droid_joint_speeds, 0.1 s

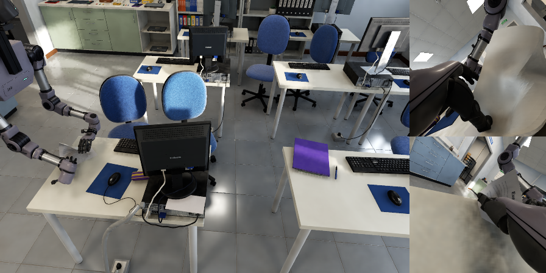R joints 16 2 54 50 -109 -127, 312 -153 710, -23 33 -91, -53 75 41, 28, tips 55 104 74, 30 140 101, 5 153 102, -20 145 97, -44 119 89. L joints -3 -5 81 79 -78 -100, 362 -18 787, 12 -69 -71, -12 70 -71, 84, tips 15 3 122, 25 -96 126, 5 -96 125, -15 -96 122, -38 -94 107. Torso joints 525. Base. Camera 1368 -1110 1979, -13 76 -64, 98 18 2

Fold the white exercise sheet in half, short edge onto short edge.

[-0.29, -0.18, 0.42, -0.10, -0.01, 0.17, 0.71, 0.000, 0.000, 0.000, 0.000, 0.000, 0.000, 0.000, 0.000, 0.000, 0.000, 0.000, 0.000, 0.000, 0.000, 0.000, -0.01, 0.00, 0.01, 0.00, 0.00, 0.00, 0.03, 0.000, 0.000, 0.000, 0.000, 0.000, 0.000, 0.000, 0.000, 0.000, 0.000, 0.000, 0.000, 0.000, 0.000, 0.000, 0.000, 0.000, 0.000, 0.00]
